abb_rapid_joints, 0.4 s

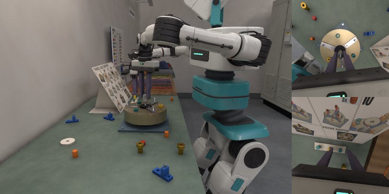R joints 69 84 -74 95 -92 85 23, 397 -510 876, 0 1 -100, -22 -97 -1, 60. L joints 102 6 -93 94 -79 87 135, 386 -47 965, 1 -1 -100, 73 -68 1, 25. Torso joints 350. Base. Camera 509 881 1192, -13 -96 -24, -99 14 -1
T_ROB_R: MoveAbsJ [68.9,84.2,-74.3,94.7,-91.9,84.7,23.2], vmax, fine, tool0;
T_ROB_R: g_MoveTo 60.2;
T_ROB_L: MoveAbsJ [101.6,5.8,-93.4,94.3,-78.9,86.6,135.0], vmax, fine, tool0;
T_ROB_L: g_MoveTo 24.9;
Set_torso [350.0];
Set_base [0.0,0.0,0.0];

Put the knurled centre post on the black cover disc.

T_ROB_R: MoveAbsJ [68.7,83.9,-74.6,94.9,-92.6,84.6,23.5], vmax, fine, tool0;
T_ROB_R: g_MoveTo 38.0;
T_ROB_L: MoveAbsJ [101.0,6.0,-94.0,94.5,-79.5,86.1,135.0], vmax, fine, tool0;
T_ROB_L: g_MoveTo 0.0;
